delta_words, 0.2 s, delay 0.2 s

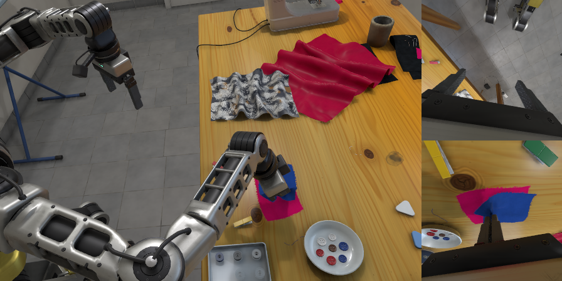R 95 661 416, 36 93 10, -27 0 96, 3. L -288 501 635, 0 100 0, -73 0 68, 110. Camera 693, -9 74 67, 99 12 0

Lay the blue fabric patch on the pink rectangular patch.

R right 1 down 9 near 9 open 2
